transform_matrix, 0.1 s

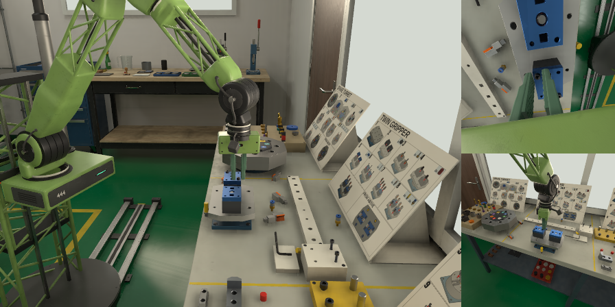R 832 -14 111, 0 0 -100, -90 -44 0, 16. Camera 1154 -875 535, -35 87 -35, 93 37 0
matrix: 0.443 -0.897 -0.005 0.832 -0.897 -0.443 -0.001 -0.014 -0.002 0.005 -1.000 0.111; gripper: 0.016

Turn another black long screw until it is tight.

matrix: 0.729 -0.685 -0.004 0.832 -0.685 -0.729 -0.002 -0.014 -0.002 0.004 -1.000 0.110
